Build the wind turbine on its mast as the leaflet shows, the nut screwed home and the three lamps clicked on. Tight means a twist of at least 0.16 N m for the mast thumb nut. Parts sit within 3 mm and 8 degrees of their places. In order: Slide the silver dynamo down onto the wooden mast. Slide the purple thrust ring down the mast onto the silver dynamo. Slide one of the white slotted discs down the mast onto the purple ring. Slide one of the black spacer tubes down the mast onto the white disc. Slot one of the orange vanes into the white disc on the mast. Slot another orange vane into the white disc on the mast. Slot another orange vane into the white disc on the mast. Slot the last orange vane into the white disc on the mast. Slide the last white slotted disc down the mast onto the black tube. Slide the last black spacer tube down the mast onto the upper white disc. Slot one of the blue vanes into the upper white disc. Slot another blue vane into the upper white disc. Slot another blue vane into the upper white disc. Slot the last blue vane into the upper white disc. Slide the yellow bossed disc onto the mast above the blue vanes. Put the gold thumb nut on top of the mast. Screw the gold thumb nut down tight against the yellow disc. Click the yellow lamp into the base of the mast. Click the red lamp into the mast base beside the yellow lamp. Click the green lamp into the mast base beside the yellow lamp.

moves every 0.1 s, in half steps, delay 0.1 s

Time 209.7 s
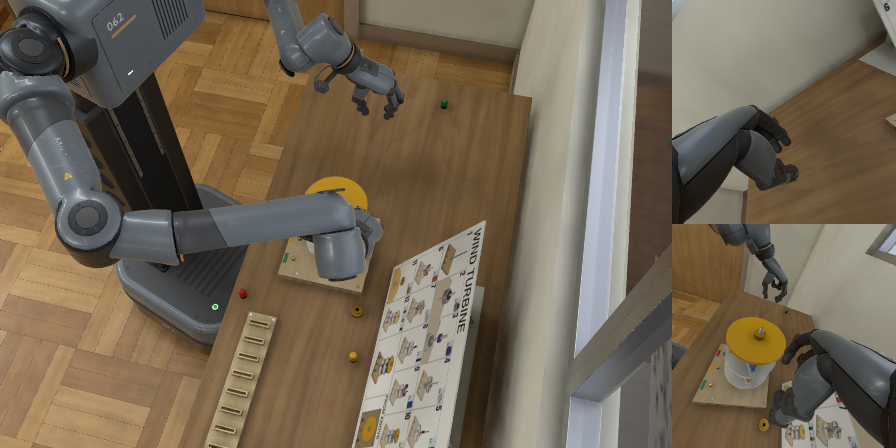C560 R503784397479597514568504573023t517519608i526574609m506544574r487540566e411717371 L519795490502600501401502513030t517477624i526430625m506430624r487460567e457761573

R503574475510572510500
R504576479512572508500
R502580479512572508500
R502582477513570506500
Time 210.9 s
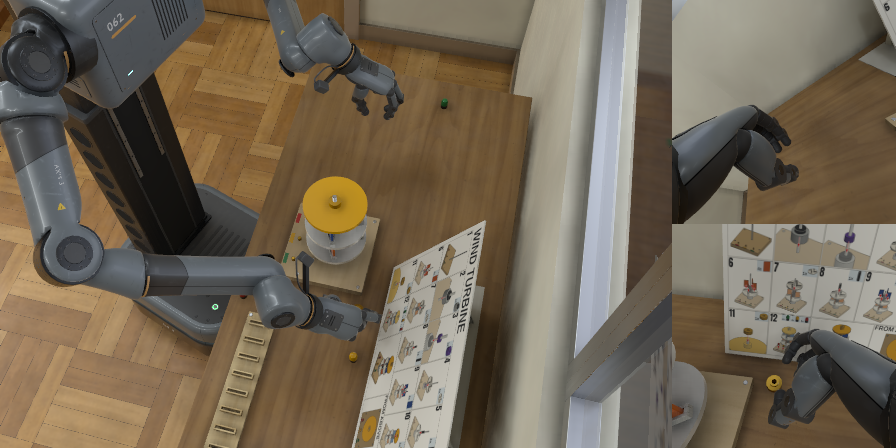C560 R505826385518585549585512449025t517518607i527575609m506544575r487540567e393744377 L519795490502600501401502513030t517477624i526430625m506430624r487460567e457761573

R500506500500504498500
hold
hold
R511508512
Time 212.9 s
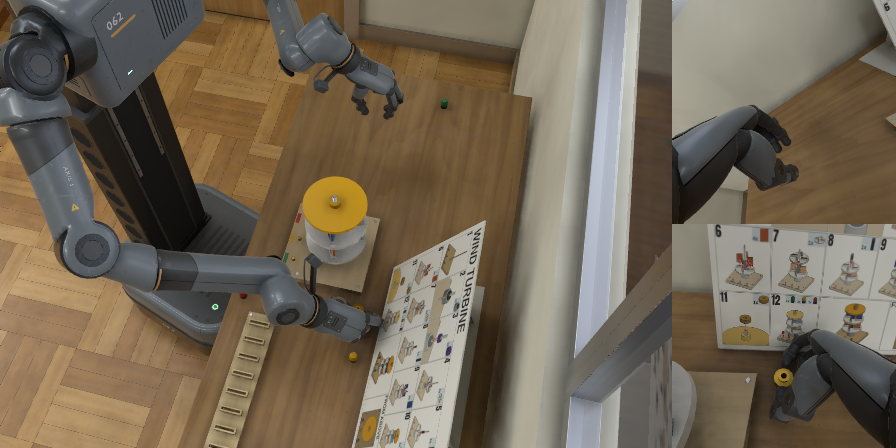C560 R508835388521585548583510445016t518523607i526567609m506544575r487540566e397752383 L519795490502600501401502513030t517477624i526430625m506430624r487460567e457761573

Rt500502500i500495500
Rt500503500i500495500
Rt500499500i500499500
Rt500502499i500498498m500500499r500500499
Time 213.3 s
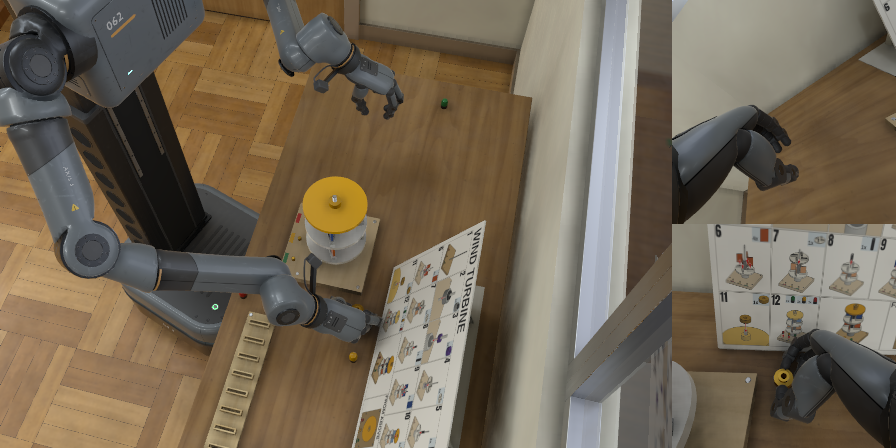C560 R508835388521585548583510445013t517524608i525564610m506544575r487540566e397752383 L519795490502600501401502513030t517477624i526430625m506430624r487460567e457761573

Rt500504499i500496498m500500497r500500497
hold
Rt500504499i499495498m500500497r500500497
Rm500500497r500500497
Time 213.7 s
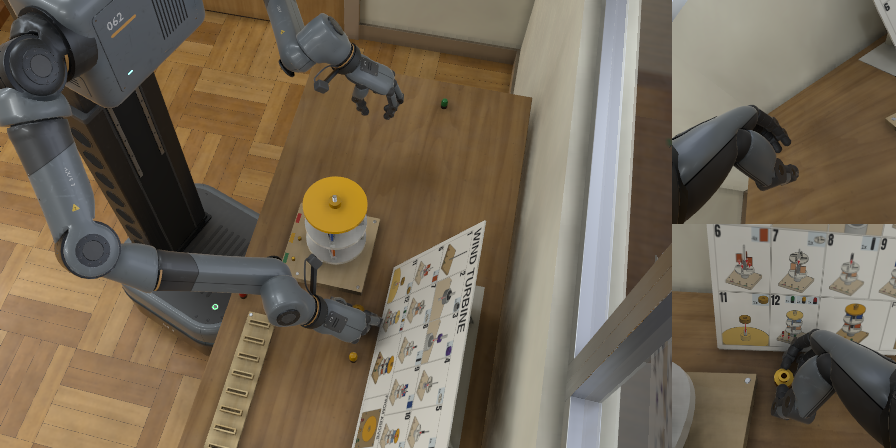C560 R508835388521585548583510445011t517526608i525564609m506544572r487540563e397751383 L519795490502600501401502513030t517477624i526430625m506430624r487460567e457761573

R496502501m500500497r500500497
R498498500m500500497r500500497
R498494502
R500488502m500500497r500501497
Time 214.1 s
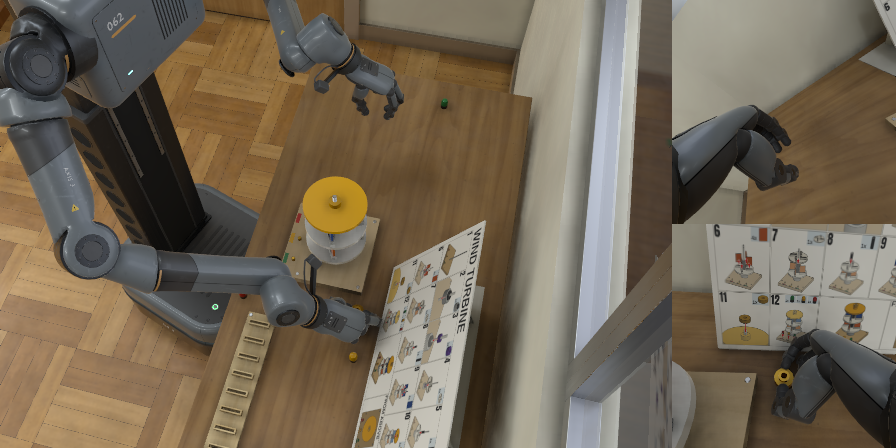C560 R508835388521585549583511445011t517527608i525564609m506544568r487540560e397751383 L519795490502600501401502513030t517477624i526430625m506430624r487460567e457761573

R500484500t501501499i500497499r500501499
R500482498m500500499r500501500
R500488498m500500501r500501502
Rm500500502r500500502
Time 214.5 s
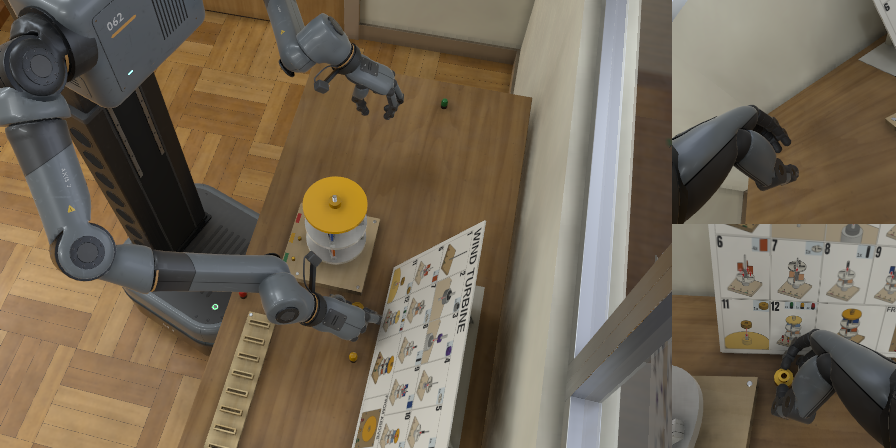C560 R508832388521585549583511445011t518526608i525564609m506544566r487542559e396750382 L519795490502600501401502513030t517477624i526430625m506430624r487460567e457761573

hold
hold
R484492501489492504500
R466482503475484509500
R446476504462478512500
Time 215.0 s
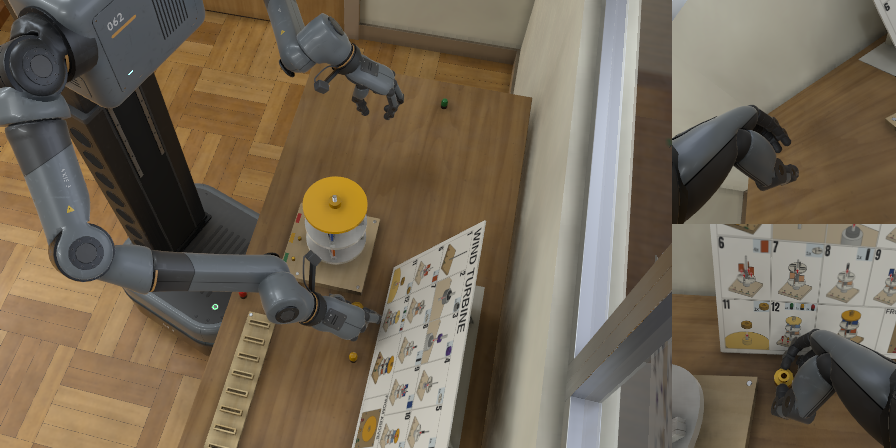C560 R506831388517588544585510448011t518526608i525564609m506544568r487541560e393749380 L519795490502600501401502513030t517477624i526430625m506430624r487460567e457761573

R434476505451474512500e452478475
R433478503443470511500t500502499i500496499
R439484500439468512500i500495498m500500499r500500499
R451492499438470508500t500503499m500500498r500501498
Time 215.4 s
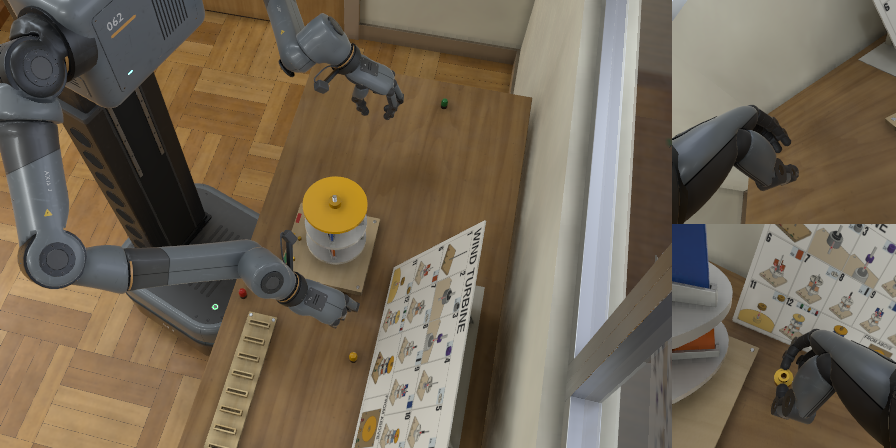C560 R492826387504599510593500464011t517526608i525564609m506544568r487541560e383745375 L519795490502600501401502513030t517477624i526430625m506430624r487460567e457761573

R460498496440472504500t500503498m500500497
R470500492439474500500i500495498r500501498
R480502490438474498500t501503498m500501498r500501498e493510507
R493504487440476493500e504514509
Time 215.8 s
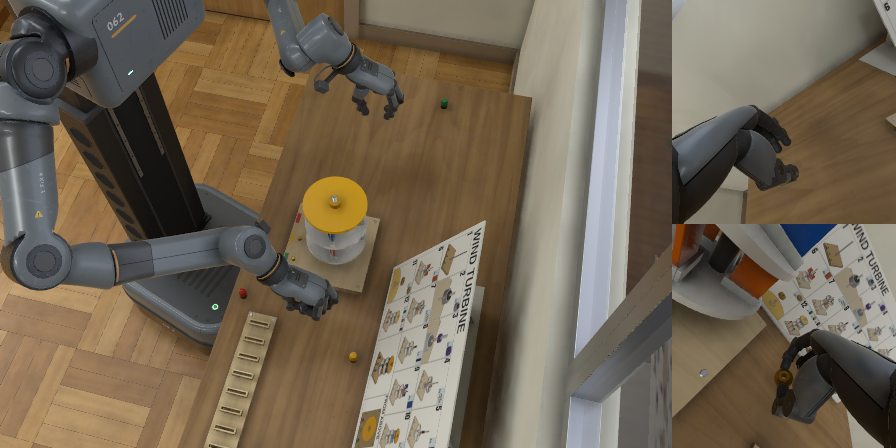C560 R484825384504594465599491486010t517527608i525564609m506544565r487542558e380746377 L519795490502600501401502513030t517477624i526430625m506430624r487460567e457761573

R506506480441478491500
R514508479447482488500t501502499i500496498r500499500
R517512480455484486500t500501499m500500501r500499501
R512520488467488490500i500497499m500499502r500499502
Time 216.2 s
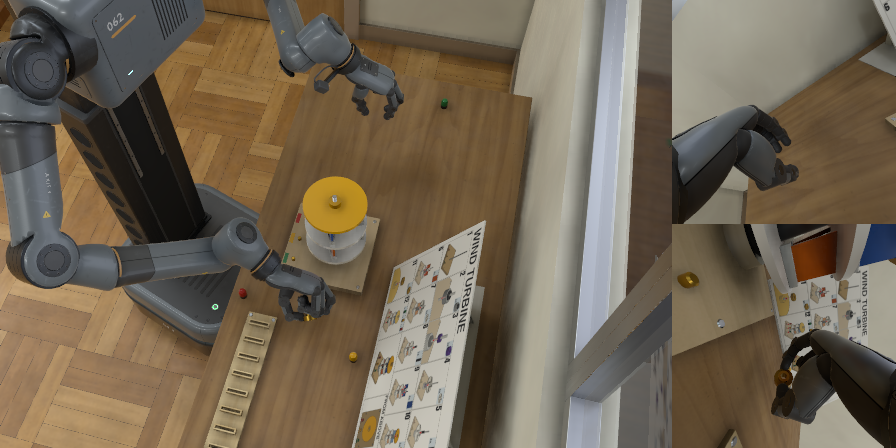C560 R486826379518571432598482507011t518527608i525564609m506545564r486542557e382751380 L519795490502600501401502513030t517477624i526430625m506430624r487460567e457761573

R505528495483492495500m500499503r500499503
R502520500t500501499m500499503
R500508500500500498500
hold
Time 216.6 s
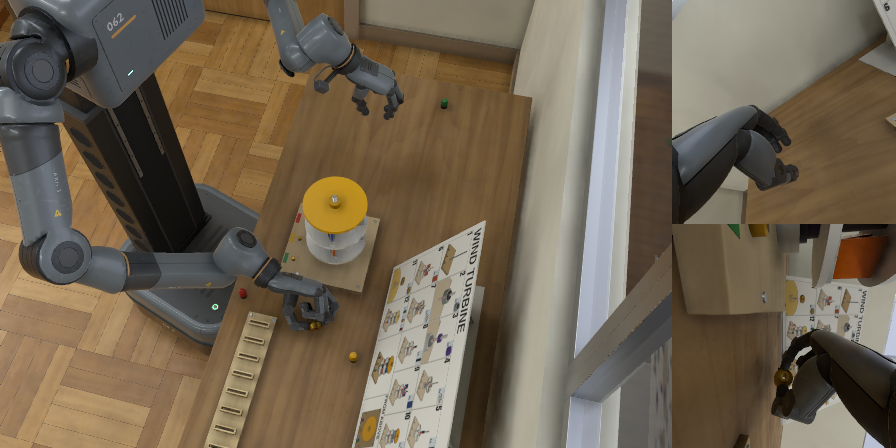C560 R487830378523562425597480514011t517527608i525564609m506544567r487541560e384753382 L519795490502600501401502513030t517477624i526430625m506430624r487460567e457761573

R500500500500500500500
hold
R500502500
R500506500
R500508500
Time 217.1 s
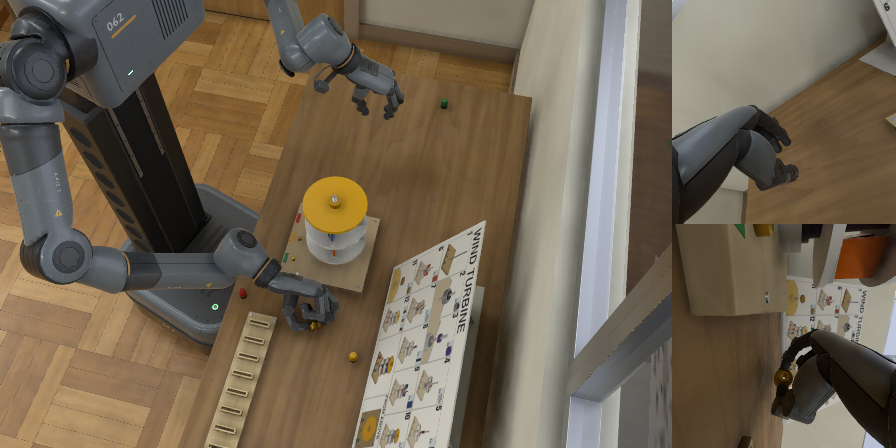C560 R487830378523562425597479513011t517526608i525564609m506544568r487541560e384754383 L519795490502600501401502513030t517477624i526430625m506430624r487460567e457761573

R500508500r500500501
Rt500500499i500499500
Rt500499500i500501500r500500499
Rt500499500i500501500r500500499
